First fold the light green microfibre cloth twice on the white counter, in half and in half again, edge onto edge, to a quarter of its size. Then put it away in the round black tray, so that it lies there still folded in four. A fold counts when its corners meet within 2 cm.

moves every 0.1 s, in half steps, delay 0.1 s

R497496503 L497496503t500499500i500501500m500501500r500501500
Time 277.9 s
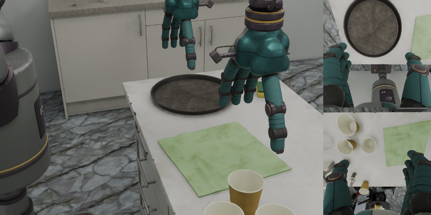C528 R553624473499600500476500597202t500381732i537616735m500616735r463616735e449492474 L515636623500600500524500403202t500620732i537383734m500383734r463383734e423485630

R498498513t500506500i500494500m500494500r500494500 L496498493t500494500i500506500m500506500r500506500
R498502528500498500500t500511500i500489500m500489500r500489500 L494502481t500488500i500512500m500512500r500512500
R501510558t500511500i500489500m500489500r500489500 L490508458500498500500t500489500i500512500m500512500r500512500
R503518588499496499500t500509499i500489499m500489499r500489499 L484512437500496500500t500491500i500511500m500511500r500511500
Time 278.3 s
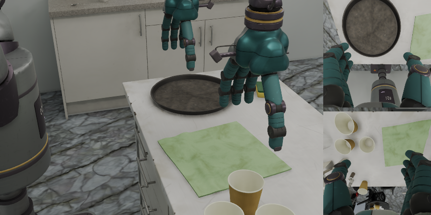C528 R553625477499600500475499597190t500389732i537607735m500607735r463607735e450492475 L515637621500600500524500403190t500611732i537393735m500393735r463393735e423485630

R508524611499494499500t500507499i500489499m500489499r500489499 L479516419500494500500t500493500i500511500m500511500r500511500
R507524619499494499500t500506500i500489500m500489500r500489500 L477518414501494499500t500494500i500511500m500511500r500511500
R506526621500494500500t500507500i500488500m500488500r500488500 L478518412501494499500t500494500i500511500m500511500r500511500
R506528621500494500500t500508500i500487500m500487500r500487500 L478518412500496500500t500493500i500511500m500511500r500511500
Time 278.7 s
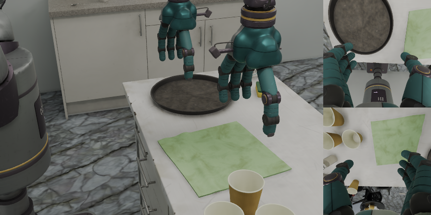C528 R555632502499600500472500596165t500399732i537592735m500592735r463592735e455494486 L511641602500600500529500404165t500601733i537408735m500408735r463408735e424484618

R507530619501494499500t500508500i500488500m500488500r500488500 L478520412500496500500t500492499i500511500m500511500r500511500
R507534619501494499500t500509500i500488500m500488500r500488500 L478522412500496500500t500491499i500511500m500511500r500511500
R506536618501494499500t500509499i500488500m500488500r500488500 L480524414499496499500t500491499i500512500m500512500r500512500e518516454
R506536618501494499500t500510499i500488500m500488500r500488500 L480524414497496500500t500490500i500512500m500512500r500512500
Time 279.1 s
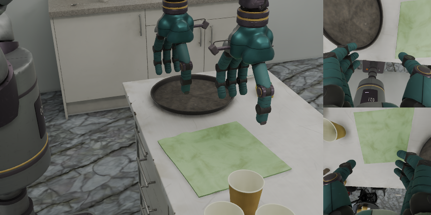C528 R557640526499600500468500595139t500409732i537576734m500576734r463576734e462500498 L507647583500600501533501406141t500591732i537422735m500422735r463422735e426485607

R507538617500494497500t500511500i500488500m500488500r500488500 L479528417497494500500t500490500i500512500m500512500r500512500
R506542615500492497500t500511500i500488500m500488500r500488500 L478528415499494499500t500489500i500512500m500512500r500512500
R506546612t500512500i500488500m500488500r500488500 L478532418499496499500t500489500i500512500m500512500r500512500
R505552611500496497500t500512500i500488500m500488500r500488500 L479534417t500488500i500512500m500512500r500512500
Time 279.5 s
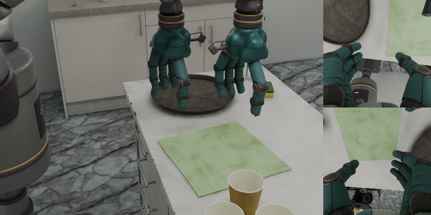C528 R559648547499600499464501593115t500420732i537563734m500563734r463563734e467506508 L504652568500600500537500407118t500581732i537435735m500435735r463435735e428487598

R505558605499496496500t500512500i500488500m500488500r500488500 L482538422496498498500t500489500i500512500m500512500r500512500
R504560601498496494500t500512500i500488500m500488500r500488500 L482542428495498497500t500489500i500512500m500512500r500512500
R503552578t500512500i500488500m500488500r500488500 L483536445495498497500t500488500i500512500m500512500r500512500
R500534554499498496500t500512500i500488500m500488500r500488500 L487524461t500488500i500512500m500512500r500512500e518522490
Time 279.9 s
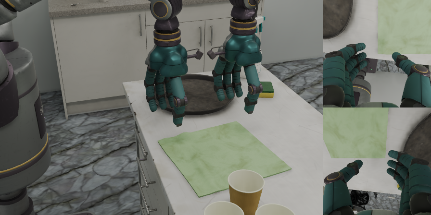C528 R560662570500600497462503593083t500435732i537547735m500547735r463547735e473519526 L500662550501600498538498408087t500566732i537452735m500452735r463452735e431492585

R501516526t500512500i500495500m500495500r500495500 L493510480t500488500i500505500m500505500r500505500e514516504
R499502511t500512500i500496500m500496500r500496500 Lt500488500i500505500m500505500r500505500e511510509
Rt500512500 L499496501497500500500t500488500i500503500m500503500r500503500
R497494500t500512500 Lt500488500i500503500m500503500r500503500
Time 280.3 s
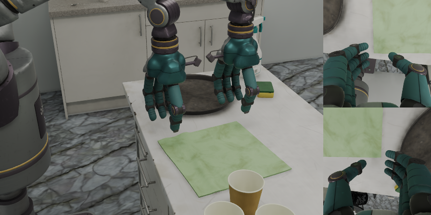C528 R561664573501600496462504592063t500449732i537540734m500540734r463540734e474521529 L499664547501600498538497408065t500553732i537460735m500460735r463460735e432494585

Rt500502500i500498500m500498500r500498500 Lt500499500i500501500m500501500r500501500
Rt500507498i500495499m500495499r500495499 Lt500495499i500504499m500504499r500504499
Rt500504500i500499500m500499500r500499500 Lt500497500i500501500m500501500r500501500
R496492501t500507499i500498500m500498500r500498500 L494494502t500495500
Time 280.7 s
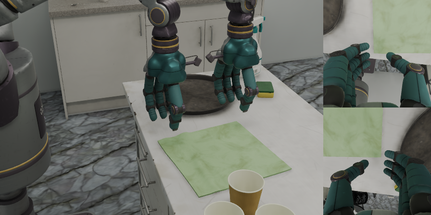C528 R561664573501600497462503592052t500457731i537537734m500536734r463536734e474521529 L500664548501600497539497408056t500546732i537462734m500462734r463462734e432494585

Rt500500501i500502501m500502501r500502501 Lt500495500
Rt500500501 Lt500495499i500502500m500502500r500502500
R496496501i500502500m500502500r500502500 Lt500490498i500505499m500505499r500505499
L499496501t500499500i500499500m500499500r500499500
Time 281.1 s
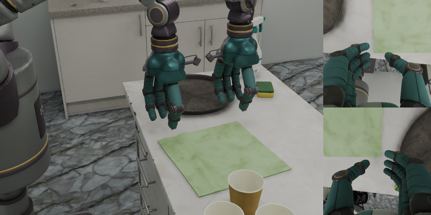C528 R560664573501600497462503592052t500458732i537538735m500538735r463538735e473521529 L499664548501600497539497408048t500540731i537464734m500464734r463464734e432493585

R497498500 L499498501
R494510500 L494510500
R492526497 L490526495
R488546492 L488544492
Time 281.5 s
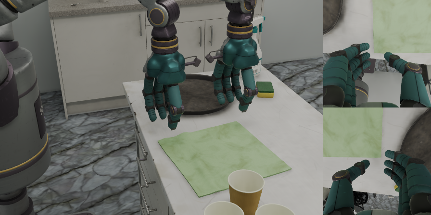C528 R560667573501600497462503592053t500458732i537539734m500539734r463539734e474522529 L499666547501600497539497408051t500541732i537462734m500462734r463462734e433495584

R488556489 L486554491
R486560491 L488558492
R489556494 L489554494
R493542498 L493542498
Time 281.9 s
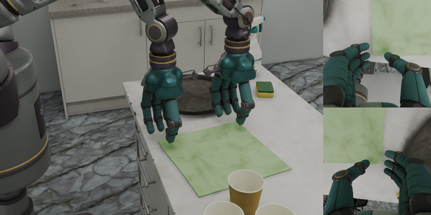C528 R558679571501600497462503592053t500458732i537539734m500539734r463539734e476527529 L497679545501600497539497408051t500541732i537462734m500462734r463462734e437502580

R497526500 L494528500
R497512503 L496512501
R496504501 L496504501
R497502503
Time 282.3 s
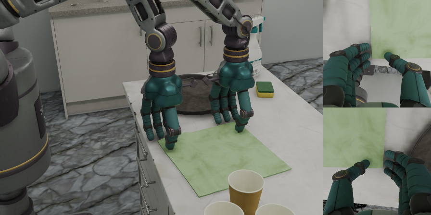C528 R557684571501600497462503592053t500458732i537539734m500539734r463539734e477530529 L497683545501600497539497408051t500541732i537462734m500462734r463462734e438504578

R499502501 L496502501
hold
Rt500501499 Lt500501501
hold
Lm500499501r500499501
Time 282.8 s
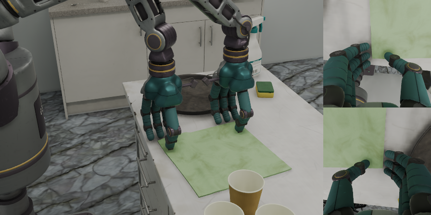C528 R557684571501600497462503592052t500459731i537539734m500539734r463539734e477530529 L497683545501600497538497408051t500541732i537462734m500462734r463462734e438504578

Rt500503500i500498500m500498500r500498500 Lt500498500i500502500m500502500r500502500
R499502499t500504500i500496500m500496500r500496500 L497500500t500495500i500504500m500504500r500504500
R499502496 L499500496i500505500m500505500r500505500
R499500493t500504500i500496500m500496500r500496500 L500500494t500495500i500504500
R500500492t500504500i500496500m500496500r500496500 L500500494t500495500i500504500m500504500r500504500
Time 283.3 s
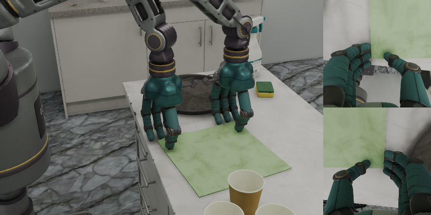C528 R558684570501600497462503592044t500463731i537535734m500535734r463535734e477530529 L497683544501600497539497408043t500537732i537466734m500466734r463466734e438504578

R500500492t500504500i500496500m500496500r500496500 L500500494t500495500i500504500m500504500r500504500
R500502492t500503500i500496500m500496500r500496500 L499500493t500495500i500504500m500504500r500504500
R500502492t500503501i500496501m500496501r500496501 L500500494t500495500i500504500m500504500r500504500
R500500492t500503501i500496501m500496501r500496501 L500500494t500496500i500504500m500504500r500504500
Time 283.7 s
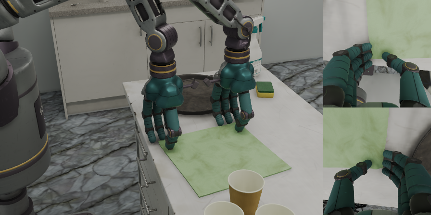C528 R558684569501600497462503592035t500468731i537531734m500530734r463530734e478530528 L498683543501600497539496408032t500531732i537471734m500470734r463470734e439505577

R502502490t500503501i500496500m500496500r500495500 L500500494t500496500i500504500m500504500r500504500
R502502490t500504501i500494500m500494500r500494500 L500500494t500496500i500504500m500504500r500504500
R502502490t500504501i500494500m500494500r500494500 L500500494i500504500m500504500r500504500
R500502492t500504500i500495500m500495500r500495500 L500500494t500497500i500504500m500504500r500504500
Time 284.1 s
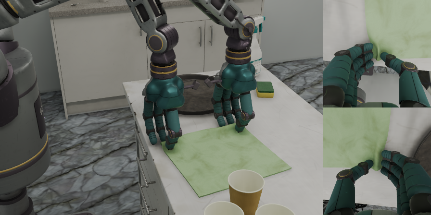C528 R559684567501600497462503592023t500473732i537525735m500525735r463524735e478531527 L498683541501600497539496408022t500525731i537475734m500475734r463475734e439506577

R500502492t500504501i500495500m500494500r500494500 L500500494t500497501i500504500m500504500r500504500
R500502492t500504501i500495500m500494500r500494500 L499500493i500504500m500504500r500504500
R500500492t500504501i500495500m500495500r500494500 L499500493t500498501i500504500m500504500r500504500
R499502493t500504501i500495500m500494500r500494500 L499500496t500498501i500504500m500504500r500504500
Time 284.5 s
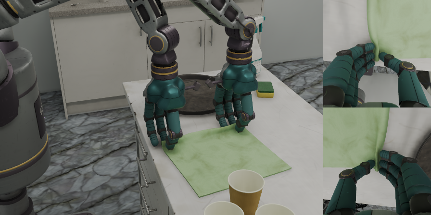C528 R560684565501600497462504592010t500480731i537519735m500518735r463517735e478531526 L499683540501600497539496408012t500520731i537480734m500479734r463480734e439506575

Rt500504501i500495500m500494500r500494500 L499500499t500498501i500504500m500504500r500504500
Rt500504501i500495500m500494500r500494500 Lt500498501i500504500m500504500r500504500
Rt500505500i500494499m500493499r500494499 Lt500498501i500504500m500505500r500504500
Rt500500499i500494500m500497499r500494500 Lt500497501i500504500m500505500r500504500
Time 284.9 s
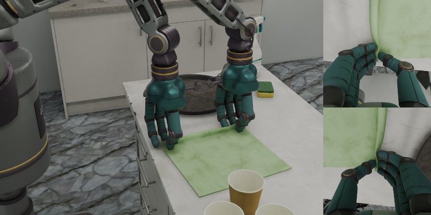C528 R560684565501600497462504592004t500483733i537513735m500516736r463510735e478530526 L499682539501600497539496408006t500517731i537484734m500482735r463485734e439506575

Rt500500499i500495500r500495500 Lt500496500i500505500m500506499r500504500
Ri500495500 Lt500501500i500505500m500507499r500504500
R497502500i500499500r500499500 Li500505500m500508499r500504500
Rt500504499i500499499m500495498r500499499 Li500505500m500503499r500504500
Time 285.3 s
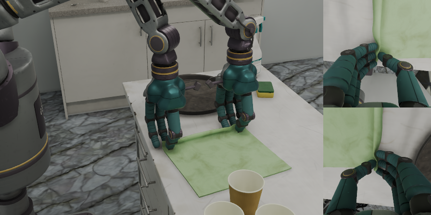C528 R560684565501600497462504592005t500483732i537508735m500515736r463506735e478531526 L499682540501600497539496408005t500517732i537490735m500484736r463489734e439506575

Rt500507497i500498498m500494497r500497498 Li500505500r500504500
R496494501t500510496i500497498m500492497r500496498 L497496500r500504500
R496482501 L496484501t500498499i500501499m500505498r500500499
R494458505 L496460504t500494498i500501499m500507498r500501499
